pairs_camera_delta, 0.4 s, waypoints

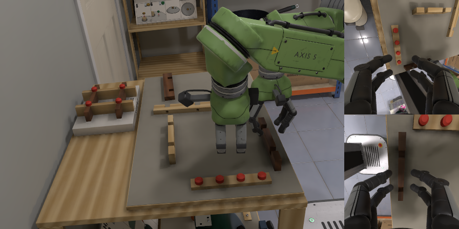R 251 30 889, 11 84 53, -99 12 1, 37, tips 18 -27 146, 18 27 146, -18 27 146, -18 -27 146. L 119 40 700, 14 59 79, 7 -80 59, 40, tips 18 28 146, 18 -28 147, -18 -28 147, -18 27 147. Base. Camera 606, -11 -84 -53

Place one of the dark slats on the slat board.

R: position x=+4 y=+26 z=+14 rotation rx=+0.2 ry=+2.4 rz=+1.6 grip=+1 thumb thumb_x=+0 thumb_y=+0 thumb_z=+0 index index_x=+0 index_y=-1 index_z=+0 middle middle_x=+0 middle_y=-1 middle_z=+0 ring ring_x=+0 ring_y=+1 ring_z=+0 | L: position x=+0 y=+0 z=+0 grip=+1 thumb thumb_x=+0 thumb_y=+0 thumb_z=+0 index index_x=+0 index_y=+0 index_z=+0 middle middle_x=+0 middle_y=+0 middle_z=+0 ring ring_x=+0 ring_y=+0 ring_z=+0 | base forward=+0 left=+0 turn_left=+0.0
